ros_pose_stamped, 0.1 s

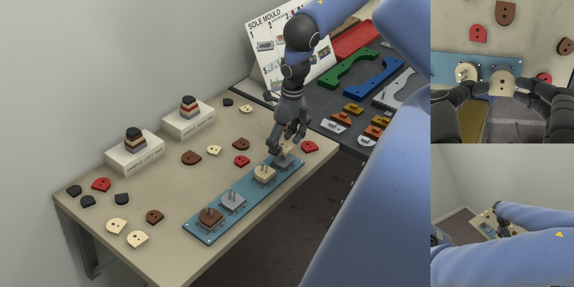R 503 -243 82, 0 -1 -100, 8 -100 1, 44, tips 0 -35 159, 15 32 160, -15 31 160. Base. Camera -119 675 967, 55 -55 -63, -71 -71 1
pose: {position: {x: 0.5028, y: -0.2427, z: 0.0822}, orientation: {x: 0.999, y: 0.039, z: 0.002, w: 0.004}}
gripper: {position: 0.0440}
thumb: {thumb_x: 0.0000, thumb_y: -0.0350, thumb_z: 0.1593}
index: {index_x: 0.0152, index_y: 0.0317, index_z: 0.1602}
middle: {middle_x: -0.0152, middle_y: 0.0314, middle_z: 0.1601}
base: {forward: 0.0000, left: 0.0000, turn_left: 0.000}

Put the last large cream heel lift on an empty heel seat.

pose: {position: {x: 0.5024, y: -0.2423, z: 0.0799}, orientation: {x: 0.999, y: 0.045, z: 0.003, w: 0.006}}
gripper: {position: 0.0292}
thumb: {thumb_x: 0.0000, thumb_y: -0.0280, thumb_z: 0.1570}
index: {index_x: 0.0152, index_y: 0.0250, index_z: 0.1581}
middle: {middle_x: -0.0152, middle_y: 0.0259, middle_z: 0.1577}
